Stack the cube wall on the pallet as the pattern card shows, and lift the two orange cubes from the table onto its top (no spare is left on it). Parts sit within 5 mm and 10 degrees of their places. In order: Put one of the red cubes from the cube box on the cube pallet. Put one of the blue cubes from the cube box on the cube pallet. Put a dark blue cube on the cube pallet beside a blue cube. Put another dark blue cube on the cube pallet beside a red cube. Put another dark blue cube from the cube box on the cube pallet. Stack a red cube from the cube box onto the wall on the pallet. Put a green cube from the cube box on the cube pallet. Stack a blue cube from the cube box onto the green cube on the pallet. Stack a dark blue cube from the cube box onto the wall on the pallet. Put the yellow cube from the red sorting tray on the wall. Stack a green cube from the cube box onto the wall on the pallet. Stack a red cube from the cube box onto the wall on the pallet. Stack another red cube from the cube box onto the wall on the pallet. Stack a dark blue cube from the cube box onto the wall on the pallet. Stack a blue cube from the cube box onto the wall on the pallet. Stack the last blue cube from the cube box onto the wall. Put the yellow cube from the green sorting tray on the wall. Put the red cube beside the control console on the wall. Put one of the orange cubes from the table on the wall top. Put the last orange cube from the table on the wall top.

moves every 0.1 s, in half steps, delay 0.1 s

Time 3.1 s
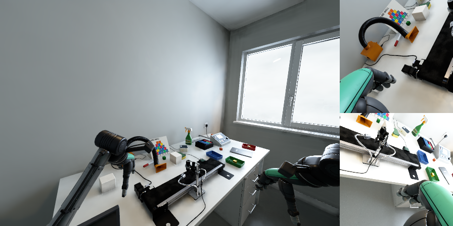C507 R586581334500600500490500599096t515488623i521606624m504606625r487607622l472604602e626526233 L463580353500600500510500401096t515512623i521394624m504394625r487393622l472396602e434590276 E494499

hold
E502510
E507535
E513568
E519596
E520606
E518593
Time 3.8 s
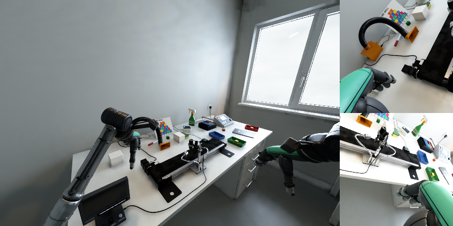C522 R591575329500600500495500600096t515488623i521606624m504606625r487607622l472604602e627520227 L469574355500600500505500400096t515512623i521394624m504394625r487393622l472396602e436583279 E497514

E512562
hold
hold
hold
hold
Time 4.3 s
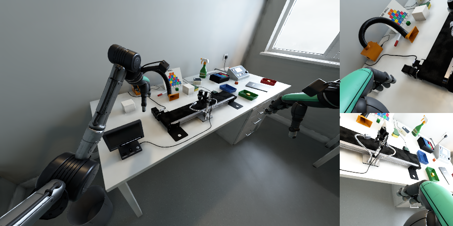C538 R596569326500600500500500600096t515488623i521606624m504606625r487607622l472604602e627514222 L476567358500600500500500400096t515512623i521394624m504394625r487393622l472396602e439577284 E500530

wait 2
E498500
E484499
E456496
E421493
E388491
E363489
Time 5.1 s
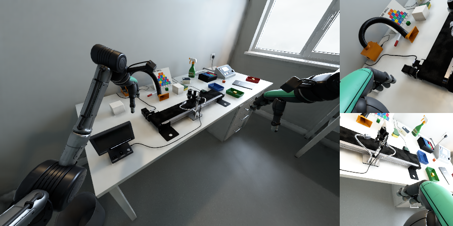C537 R577569341500600500482500598096t515488623i521606624m504606625r487607622l472604602e625514244 L453568351500600500518500402096t515512623i521394624m504394625r487393622l472396602e430577272 E490529

E352488
E355488
E372489
E401492
E438495
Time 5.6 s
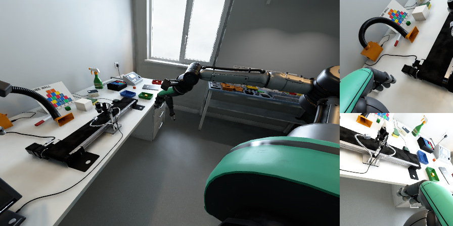C531 R493571363500600500426500568096t515488623i521606624m504606625r487607622l472604602e590516315 L388570296500600500574500433096t515512623i521394624m504394625r487393622l472396602e417580219 E452526

hold
hold
hold
hold
hold
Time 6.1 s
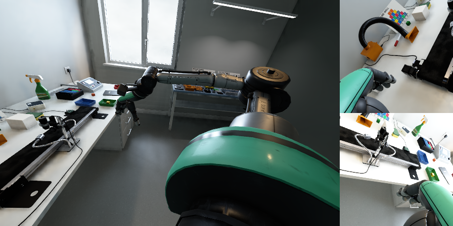C529 R464572358500600500413500550096t515488623i521606624m504606625r487607622l472604602e568517332 L375571270500600500587500450096t515512623i521394624m504394625r487393622l472396602e421580201 E440525

hold
E502500
E518499
E547497
E583495
E614493
E632492
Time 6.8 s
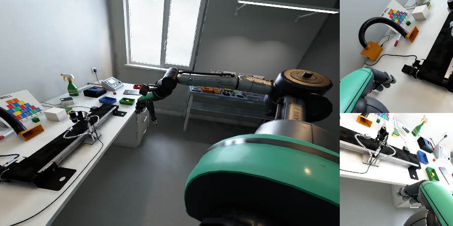C530 R498572363500600500429500570096t515488623i521606624m504606625r487607622l472604602e593517311 L391570300500600500571500430096t515512623i521394624m504394625r487393622l472396602e417580222 E455524

E633491
E617492
E586494
hold
hold
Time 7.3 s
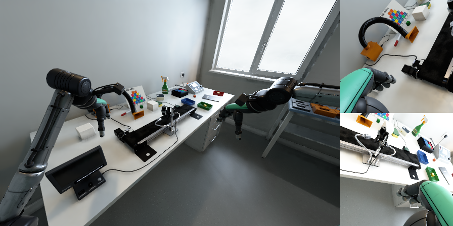C530 R571572344500600500476500597096t515488623i521606624m504606625r487607622l472604602e624517250 L446570347500600500524500403096t515512623i521394624m504394625r487393622l472396602e427580267 E486522

hold
hold
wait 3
B500499501
B501495503
B503488506
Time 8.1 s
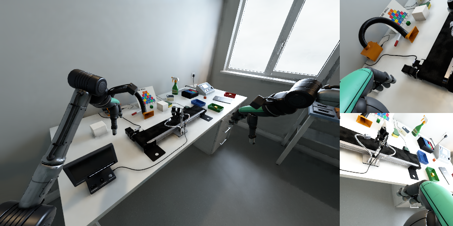C530 R574572342500600500479500598096t515488623i521606624m504606625r487607622l472604602e625517247 L449570349500600500521500402096t515512623i521394624m504394625r487393622l472396602e429580269 E488522

B506480510
B508473514
B510467517
B511460520
B513454524
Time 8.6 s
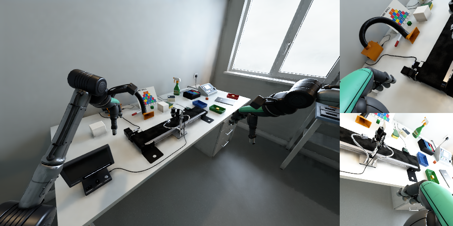C530 R574572342500600500479500598096t515488623i521606624m504606625r487607622l472604602e627517249 L449570349500600500521500402096t515512623i521394624m504394625r487393622l472396602e430580269 E488522

R502500500 B515449527
B517444530
B519439532
B520434535
B521431536
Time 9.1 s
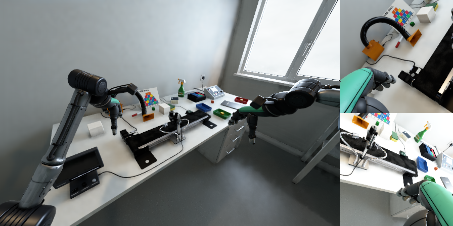C530 R574572342500600500479500598096t515488623i521606624m504606625r487607622l472604602e628517250 L449570349500600500521500402096t515512623i521394624m504394625r487393622l472396602e431580270 E488522

B522428538
B523427538
B523425539
B523425539
B523424540
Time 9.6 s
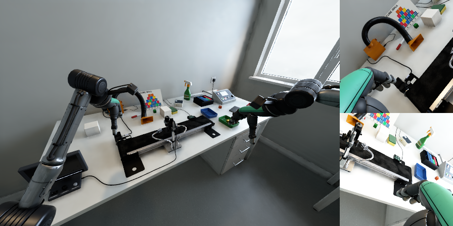C530 R574572342500600500479500598096t515488623i521606624m504606625r487607622l472604602e628517250 L449571349500600500521500402096t515512623i521394624m504394625r487393622l472396602e431580270 E488522

B523425539
B522427539
B522429537
B521432536
B520435534
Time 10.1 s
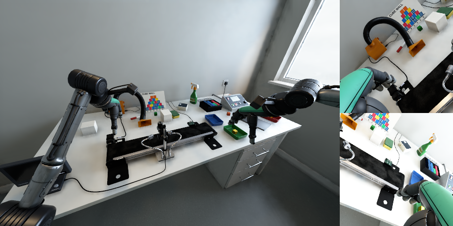C530 R574572342500600500479500598096t515488623i521606624m504606625r487607622l472604602e627517250 L449570349500600500521500402096t515512623i521394624m504394625r487393622l472396602e431580270 E488522

B518439532
B517443530
L498498498 B515449527
B513455524
B511460520
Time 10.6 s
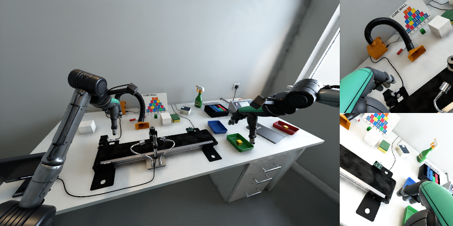C530 R574572342500600500479500598096t515488623i521606624m504606625r487607622l472604602e626517248 L449570349500600500521500402096t515512623i521394624m504394625r487393622l472396602e429580269 E488522

B510467517
B508474514
B506481510
B503488506
hold
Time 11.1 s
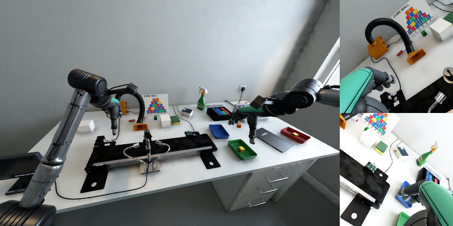C530 R574572342500600500479500598096t515488623i521606624m504606625r487607622l472604602e625517247 L449570348500600500521500402096t515512623i521394624m504394625r487393622l472396602e428580269 E488522

hold
hold
hold
hold
hold
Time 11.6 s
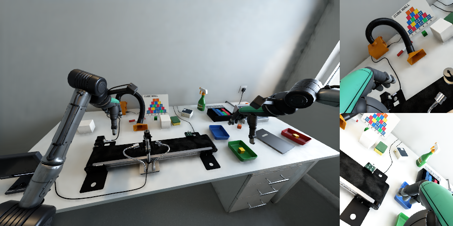C530 R574572342500600500479500598096t515488623i521606624m504606625r487607622l472604602e625517247 L449570349500600500521500402096t515512623i521394624m504394625r487393622l472396602e429580269 E488522

hold
hold
E501503
E507516
E514534
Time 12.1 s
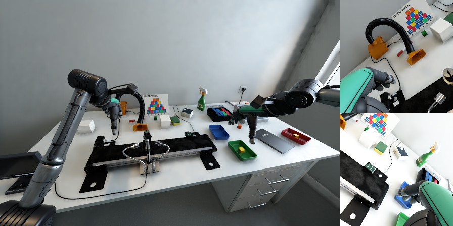C530 R574572342500600500479500598096t515488623i521606624m504606625r487607622l472604602e625517247 L449570349500600500521500402096t515512623i521394624m504394625r487393622l472396602e429580269 E488522

E518544
E515537
hold
hold
hold
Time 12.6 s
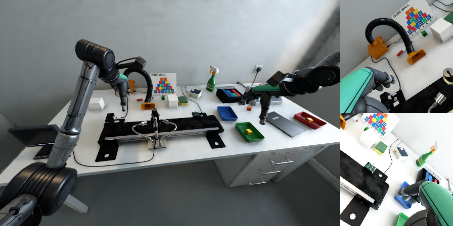C540 R582568338500600500486500599096t515488623i521606624m504606625r487607622l472604602e626513240 L458567353500600500514500401096t515512623i521394624m504394625r487393622l472396602e432576275 E492532

hold
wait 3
B500498500
B500493500
B501487500
B501482500
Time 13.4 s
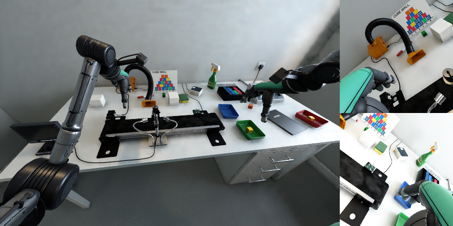C540 R582567338500600500486500599096t515488623i521606624m504606625r487607622l472604602e628513240 L458566353500600500514500401096t515512623i521394624m504394625r487393622l472396602e433576276 E492532

B501477500
B501472500
B502466500
B502462499
B502457499
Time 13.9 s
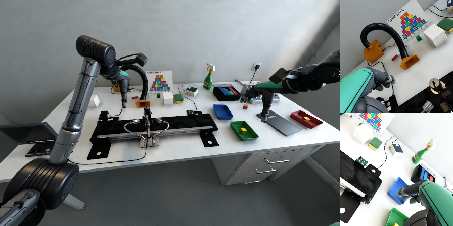C540 R582567338500600500486500599096t515488623i521606624m504606625r487607622l472604602e629513240 L458566353500600500514500401096t515512623i521394624m504394625r487393622l472396602e434576276 E492532

B502453500
B503448500
B503445500
B503442499
B503439500
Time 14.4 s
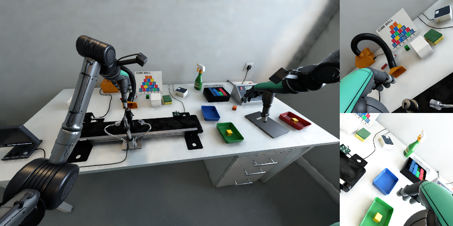C540 R582568338500600500486500599096t515488623i521606624m504606625r487607622l472604602e629513240 L458566353500600500514500401096t515512623i521394624m504394625r487393622l472396602e435576276 E492532

B503437499
B503435500
B503433499
B503432500
B503431499
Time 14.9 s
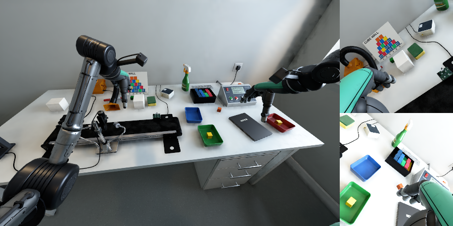C540 R582568338500600500486500599096t515488623i521606624m504606625r487607622l472604602e629513240 L458566353500600500514500401096t515512623i521394624m504394625r487393622l472396602e435576276 E492532

B503431500
B503432499
B503433500
B504434499
B504435500
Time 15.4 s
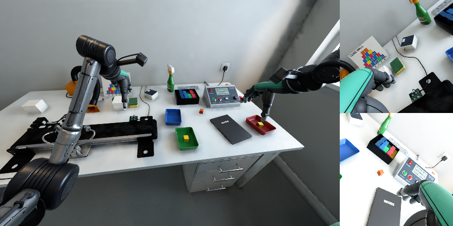C540 R582568338500600500486500599096t515488623i521606624m504606625r487607622l472604602e629513240 L458566353500600500514500401096t515512623i521394624m504394625r487393622l472396602e435576276 E492532

B503438499
B502440500
B503443499
B503447500
B502451500
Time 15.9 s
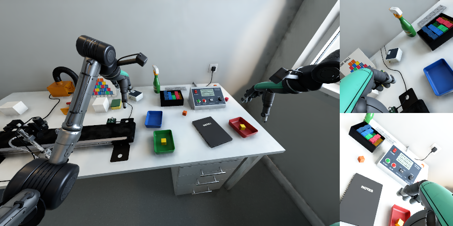C540 R582568338500600500486500599096t515488623i521606624m504606625r487607622l472604602e628513240 L458566353500600500514500401096t515512623i521394624m504394625r487393622l472396602e434576276 E492532

B502455500
B502459499
B502464499
B501468500
B501474500
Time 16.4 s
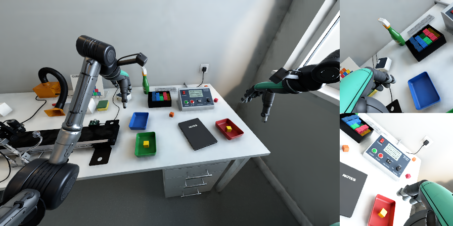C540 R582568338500600500486500599096t515488623i521606624m504606625r487607622l472604602e627513240 L458566353500600500514500401096t515512623i521394624m504394625r487393622l472396602e433576276 E492532

B501479500
B501485500
B501490500
hold
hold
